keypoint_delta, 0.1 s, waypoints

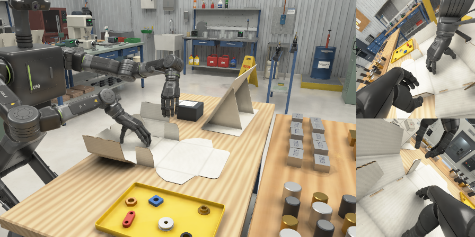R -179 523 1074, 3 100 0, 99 -3 -12, 96, tips 15 -12 122, 22 106 124, 4 107 125, -13 107 122, -28 103 103. L -45 415 1145, 0 100 -1, 14 1 99, 28, tips 15 -25 124, 21 -68 126, 4 -68 125, -13 -69 121, -28 -71 109. Base. Camera 538, 0 36 93, 100 -1 0

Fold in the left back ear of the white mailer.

R503516500491497500491505500t502505501i500500501m501505500r500500500l500502499 L505503500499501500499501500t500500500i500500500m500500500r500500500l500500500 B500500500
